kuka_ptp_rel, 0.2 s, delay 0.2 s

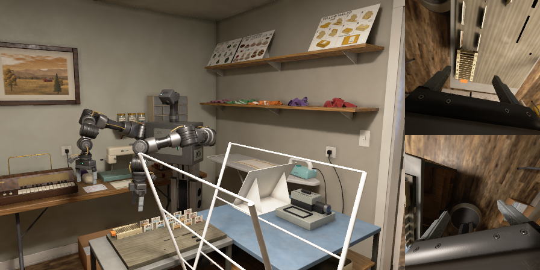R joints 112 27 -118 88 -73 20 150, 580 -256 1026, 0 0 -100, 0 -100 0, 110. L joints 100 13 -110 74 -71 12 118, 623 129 965, 8 -6 -100, 57 82 0, 95. Torso joints 754. Base. Camera 1711 1011 1502, -89 -43 -14, -43 90 0

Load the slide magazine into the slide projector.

R: PTP_REL {A1 0.07, A2 0.03, A3 0.06, A4 0.17, A5 -0.05, A6 -0.03, A7 0.13}
L: PTP_REL {A1 -3.13, A2 -3.02, A3 -2.15, A4 -5.84, A5 0.88, A6 0.85, A7 -1.74}
